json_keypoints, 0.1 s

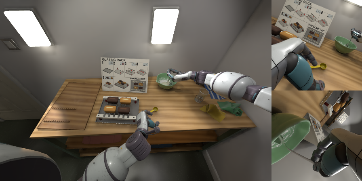R 864 -155 200, 82 57 -4, -55 79 -28, 0, tips 19 49 152, 33 65 153, 7 66 154. L 445 -44 123, 49 -59 -64, -77 -63 0, 30, tips 21 -23 153, 22 -93 154, 9 -54 93. Base. Camera 109 13 726, 67 12 -73, 17 -99 0
{"right": {"points": [764.9, -222.6, 204.5, 869.3, -162.6, 202.4, 858.3, -146.9, 196.8], "thumb": [18.7, 48.8, 152.1], "index": [33.4, 64.8, 153.4], "middle": [7.3, 65.7, 154.4]}, "left": {"points": [386.4, 27.5, 199.7, 425.5, -59.5, 122.8, 464.0, -27.9, 122.8], "thumb": [21.4, -23.4, 153.1], "index": [22.0, -92.9, 154.2], "middle": [9.0, -54.3, 92.8]}, "base": [0.0, 0.0, 0.000]}

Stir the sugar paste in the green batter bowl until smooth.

{"right": {"points": [775.2, -207.3, 203.6, 879.8, -147.6, 201.6, 868.8, -131.9, 196.0], "thumb": [24.4, 78.9, 138.2], "index": [29.4, 50.2, 146.7], "middle": [7.0, 47.1, 143.5]}, "left": {"points": [386.5, 27.7, 200.0, 425.6, -59.4, 123.1, 464.1, -27.9, 123.1], "thumb": [21.2, -23.3, 153.2], "index": [22.1, -92.1, 154.2], "middle": [9.0, -54.4, 92.2]}}
